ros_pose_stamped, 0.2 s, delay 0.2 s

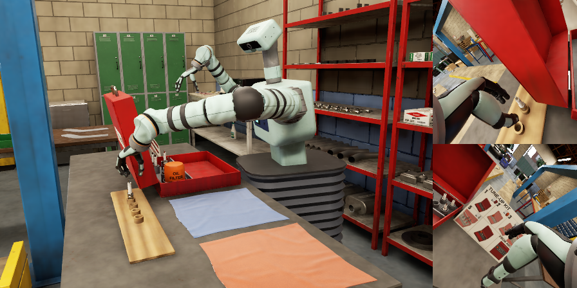R 348 -439 336, 0 0 -100, 100 0 0, 81, tips 13 -10 103, 18 89 104, 3 90 105. L 600 236 124, -11 -22 -97, -91 41 1, 32, tips 13 -17 104, 18 -61 106, 4 -62 105. Base. Camera 518 1314 448, -17 -96 -22, -98 18 -3
right_pose: {position: {x: 0.3485, y: -0.4391, z: 0.3356}, orientation: {x: -0.707, y: -0.708, z: 0.000, w: 0.001}}
right_gripper: {position: 0.0806}
right_thumb: {thumb_x: 0.0126, thumb_y: -0.0103, thumb_z: 0.1033}
right_index: {index_x: 0.0178, index_y: 0.0890, index_z: 0.1043}
right_middle: {middle_x: 0.0034, middle_y: 0.0895, middle_z: 0.1053}
left_pose: {position: {x: 0.5999, y: 0.2364, z: 0.1235}, orientation: {x: 0.537, y: -0.834, z: 0.066, w: 0.107}}
left_gripper: {position: 0.0318}
left_thumb: {thumb_x: 0.0126, thumb_y: -0.0172, thumb_z: 0.1043}
left_index: {index_x: 0.0180, index_y: -0.0615, index_z: 0.1057}
left_middle: {middle_x: 0.0038, middle_y: -0.0617, middle_z: 0.1050}
base: {forward: 0.0000, left: 0.0000, turn_left: 0.000}

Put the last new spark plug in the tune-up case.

right_pose: {position: {x: 0.3482, y: -0.4394, z: 0.3357}, orientation: {x: -0.707, y: -0.707, z: -0.001, w: 0.002}}
left_pose: {position: {x: 0.6173, y: 0.2106, z: 0.1097}, orientation: {x: 0.538, y: -0.834, z: 0.066, w: 0.104}}
left_gripper: {position: 0.0322}
left_middle: {middle_x: 0.0038, middle_y: -0.0618, middle_z: 0.1050}
